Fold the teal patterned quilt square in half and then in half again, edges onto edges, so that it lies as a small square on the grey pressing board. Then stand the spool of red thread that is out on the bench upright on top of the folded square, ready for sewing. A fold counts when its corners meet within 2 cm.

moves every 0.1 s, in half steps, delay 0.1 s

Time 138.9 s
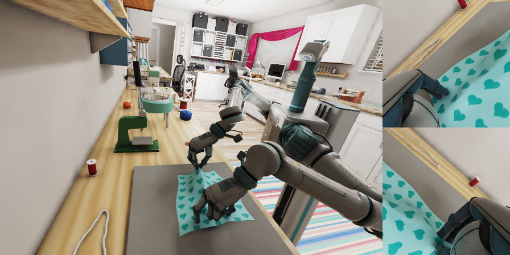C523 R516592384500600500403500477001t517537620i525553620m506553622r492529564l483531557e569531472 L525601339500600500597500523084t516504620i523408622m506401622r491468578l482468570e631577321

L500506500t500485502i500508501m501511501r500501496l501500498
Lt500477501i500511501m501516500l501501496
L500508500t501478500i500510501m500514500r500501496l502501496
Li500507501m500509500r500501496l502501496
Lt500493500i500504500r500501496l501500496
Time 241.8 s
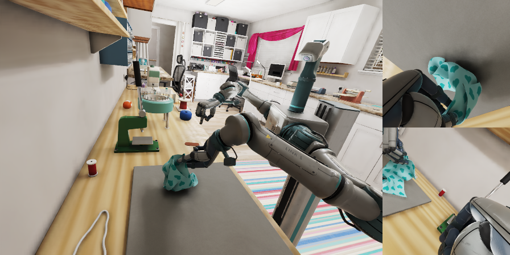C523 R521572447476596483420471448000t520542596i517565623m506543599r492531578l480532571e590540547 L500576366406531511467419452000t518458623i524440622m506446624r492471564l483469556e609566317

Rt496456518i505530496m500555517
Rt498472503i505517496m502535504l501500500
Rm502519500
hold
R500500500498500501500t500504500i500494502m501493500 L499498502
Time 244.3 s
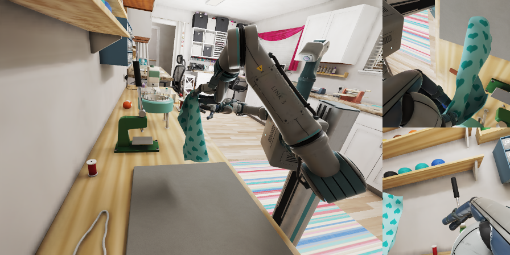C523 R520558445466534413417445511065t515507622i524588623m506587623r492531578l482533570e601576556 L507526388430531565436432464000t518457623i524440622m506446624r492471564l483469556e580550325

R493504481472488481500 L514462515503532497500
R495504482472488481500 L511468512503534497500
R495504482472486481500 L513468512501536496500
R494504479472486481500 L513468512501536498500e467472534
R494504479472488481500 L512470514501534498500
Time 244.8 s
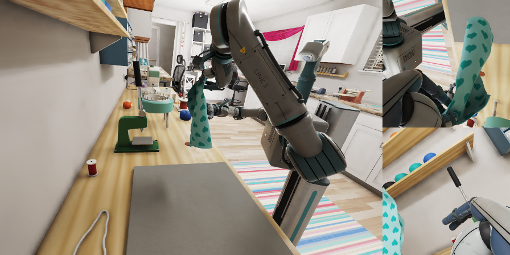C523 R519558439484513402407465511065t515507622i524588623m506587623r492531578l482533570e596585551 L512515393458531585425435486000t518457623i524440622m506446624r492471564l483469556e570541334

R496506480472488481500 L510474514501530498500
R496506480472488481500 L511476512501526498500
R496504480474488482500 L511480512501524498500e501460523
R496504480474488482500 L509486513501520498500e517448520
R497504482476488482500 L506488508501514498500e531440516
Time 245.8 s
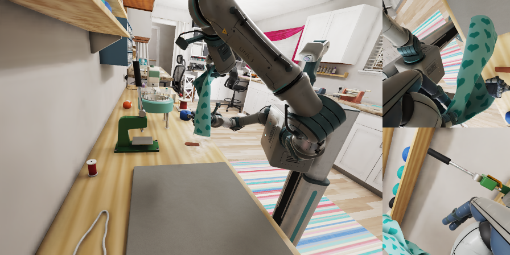C523 R517559429501473404400498500065t515507622i524588623m506587623r492531578l482533570e592601539 L517507397485530594424436509000t518457623i524440622m506446624r492471564l483469556e572524342

hold
hold
hold
hold
hold
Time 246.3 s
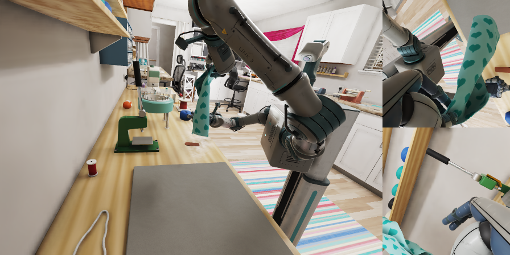C523 R517559429501473404400498500065t515507622i524588623m506587623r492531578l482533570e592601539 L517507397485530594424436509000t518457623i524440622m506446624r492471564l483469556e572524342

hold
hold
hold
hold
hold
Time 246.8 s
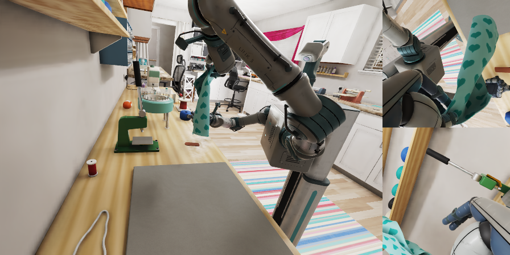C523 R517559430501473404400498500065t515507622i524588623m506587623r492531578l482533570e592600539 L517507397485530594424436509000t518457623i524440622m506446624r492471564l483469556e572524342

hold
hold
hold
hold
hold
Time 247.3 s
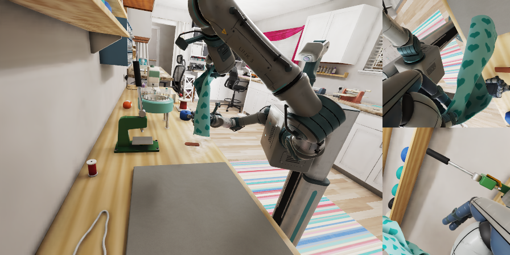C523 R517559430501473404400498500065t515507622i524588623m506587623r492531578l482533570e592600539 L517507397485530594424436509000t518457623i524440622m506446624r492471564l483469556e572524342

hold
hold
hold
hold
hold
R499500502502502501500t500503500i500498500m500498500 L499500502501490496500
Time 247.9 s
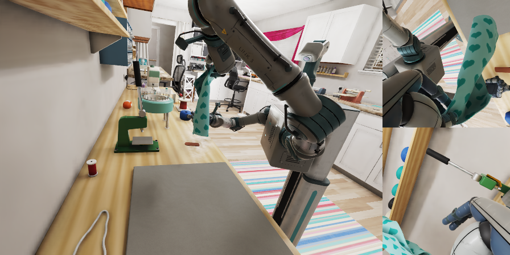C523 R517559430501473404400498500065t515507622i524588623m506587623r492531578l482533570e592600539 L517507397485530594424436509000t518457623i524440622m506446624r492471564l483469556e572524342

R499500502504504501500 L497502503504480495500
R501500504506506502500t500501500i500499500m500499500 L497504503504472495500
R501498504506508502500t500504500i500499500m500497500r500500499l500500499 L494504505504468493500
R500498506506510502500t500499500i500501500m500499500l500500501 L494502506506466494500
R500498506506510502500t500506500i500497500m500496500r500500498l501500499 L494502506506466494500
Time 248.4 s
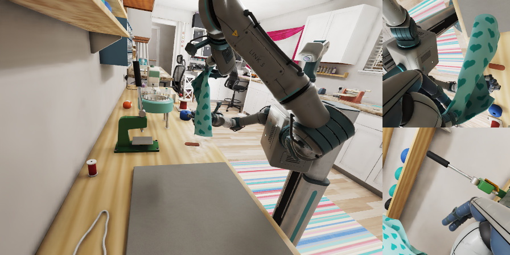C523 R517558431495477403400496506059t515511622i524586623m506585623r492531578l482532570e593601539 L515507398463528589421441486000t518457623i524440622m506446624r492471564l483469556e576530336

R501498504508510502500t500498500i500501500m500501500r499500500l501500501 L494502505506466494500
R501498504508510502500t500505500i500498500m500497500r500500499l501500499 L494502506506466494500
R499498504506510500500t500497500i500501500m500502500r500500501l500500501 L494502506506466494500
R498498506506508500500 L493502508506464494500
R500500506508508502500 L493502508506464494500
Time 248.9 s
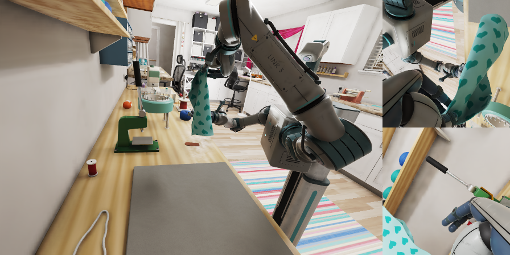C523 R517558432487483402401495514057t515512622i524585623m506584623r492531578l482532570e594602539 L512508399441527576425446461000t518457623i524440622m506446624r492471564l483469556e580534331

R500500506508510502500 L494502506506466494500
R501498504506510502500e502508494 L494504506506466494500e508518488
R499498504506510502500 L493502508506466494500e505518489
R499498504508510502500 L491502508506466494500e505516491
R501498504508508500500 L491502508504464493500e504510495
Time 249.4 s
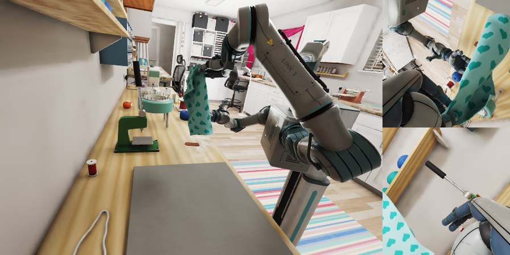C523 R516558434478490403403491523060t515510622i524586623m506585623r492531578l482532571e594603539 L509509401419528552441454433000t518457623i524440622m506446624r492471564l483469556e584539327

R501498504508508500500 L491502508504464493500
R498500506506510502500 L493502510506466494500
R498500506506510502500 L493502510507466496500e501508496
R499498504508510502500 L491504508507464498500
R499498502508508502500 L489504507507464498500
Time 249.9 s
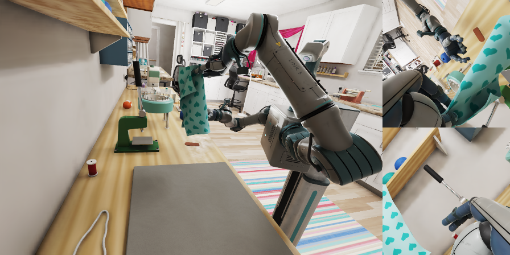C523 R516558435470496405406488531060t515510622i524586623m506585623r492531578l482532571e594602539 L506509402408530525464461415000t518457623i524440622m506446624r492471564l483469556e584540326

R501500498508508500500 L491502508508464500500
R499500498508508500500 L493502508508466502500
R499500496508508500500 L491504508507466504500e495498503
R499500496508508500500e490500491 L489504507507464504500e492494506
R501500496508508500500 L489502509508464502500e493486508
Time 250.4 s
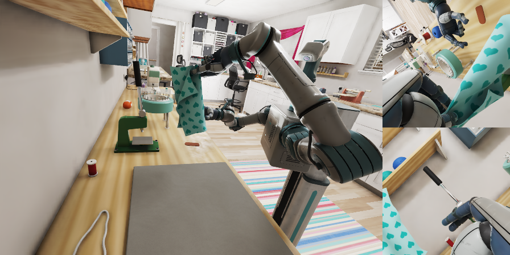C523 R515558434463503407408485537060t515510622i524586623m506585623r492531578l482532571e591601538 L503510403404528496495467406000t518457623i524440622m506446624r492471564l483469556e584538327

R501500496508508500500 L491500510508466502500
R502498494510510501500 L491502508508466502500
R502500494508510500500 L489502507510464503500e485480516
R501500496508508500500 L489502507510464503500e482478519
R499500496508508500500 L489504509508466502500
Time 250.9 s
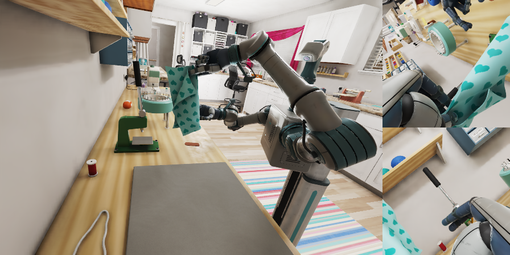C523 R516559433456509411411481542060t515510622i524586623m506585623r492531578l482532571e588599537 L501511404409528470523475406000t517457622i524440622m506446624r492471564l483469556e582534330

R501500496508508500500 L489502507507466504500
R502500494508508500500 L489502507507464504500
R502500494508508500500 L489502507508464502500
R501500496508508500500 L489500509508466502500
R501500496508508500500 L489500507507468504500
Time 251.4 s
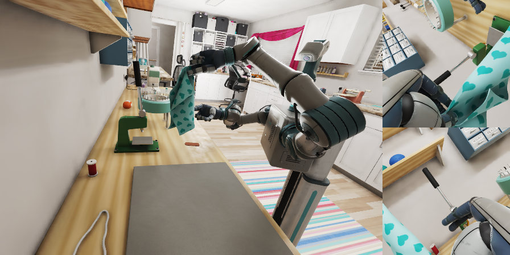C523 R515559432448517416415477548060t515510622i524586623m506585623r492531578l482532571e584597535 L498511405424529442556483419000t517457622i524440622m506446624r492471564l483469556e578522340

R501498496508506500500 L490500505505472504500
R502500494506506500500 L493502504506476502500
R501500496506506500500 L493502504504482501500
L495502503502488501500
R499500498502502501500 L498500501502492501500
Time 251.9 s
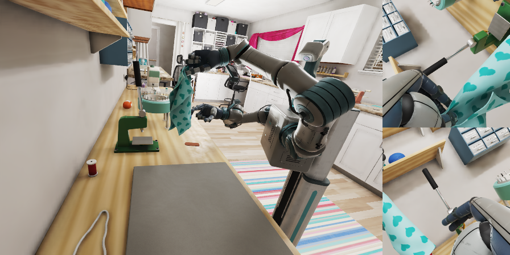C523 R516559432444521420418474550060t515510622i524586623m506585623r492531578l482532571e582594533 L496512406436530430570487430000t517457622i524440622m506446624r492471564l483469556e577515346

hold
hold
hold
hold
hold
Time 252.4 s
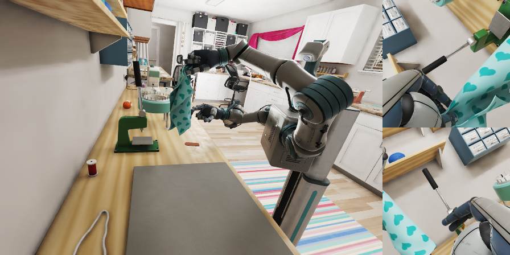C523 R515559431444521420418474551060t515510622i524586623m506585623r492531578l482532571e581594533 L496512406438531428572488432000t517457622i524440622m506446624r492471564l483469556e577514348

hold
hold
hold
hold
hold
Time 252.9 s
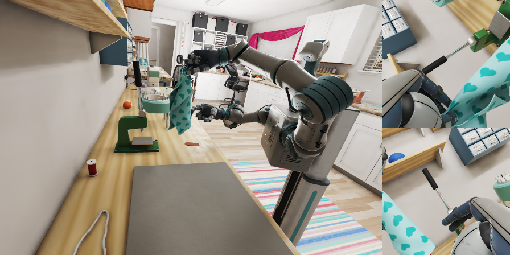C523 R515559431444521420418474551060t515510622i524586623m506585623r492531578l482532571e581594533 L496512406437531428572488432000t517457622i524440622m506446624r492471564l483469556e577514348

hold
R485496502501486496500t500498500i500502500m500502500
R469490505500472492500e512488522
R462488509501466490500t500498500m500502500e511482524
R462488509501464490500e506474523 Le494506498
R460484507499462489500
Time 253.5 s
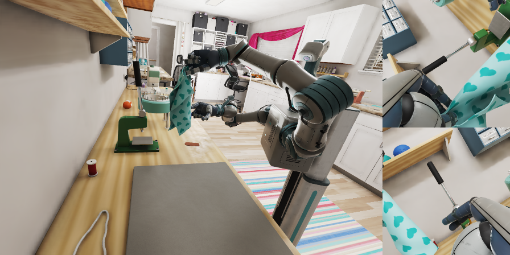C523 R511558432458524412410477537064t515508622i524588623m506587623r492531578l482532571e583592536 L496512406437531428572488432000t517457622i524440622m506446624r492471564l483469556e577514348

R461484505499464489500
R460486500499466491500
R464490493498468493500
R473494479499478496500
R485502466501488498500
